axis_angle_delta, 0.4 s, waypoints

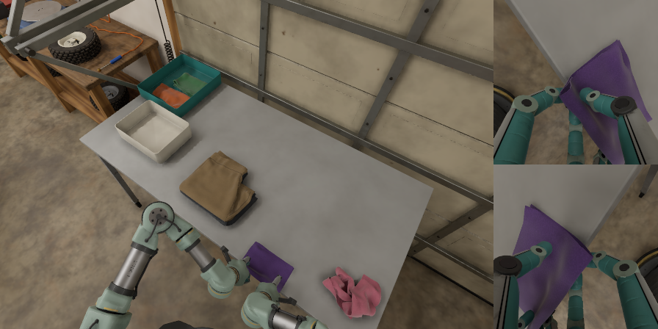R 493 -62 834, 50 0 -87, -87 0 -50, 33, tips 0 -42 151, 14 8 147, -14 8 147. L 493 70 835, 50 0 -87, 87 0 50, 14, tips 0 15 148, 14 -8 147, -13 -8 147. Base. Camera 278 -104 1959, 45 33 -83, 59 -81 0

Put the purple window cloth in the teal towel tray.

right gripper: 2.6; thumb: 0.0 1.0 0.0; index: 0.0 0.0 0.0; middle: 0.0 0.0 0.0
left gripper: 1.0; thumb: 0.0 -0.7 -0.2; index: 0.0 0.0 0.0; middle: -0.1 0.0 -0.1
base: 0.0 0.0 0.0
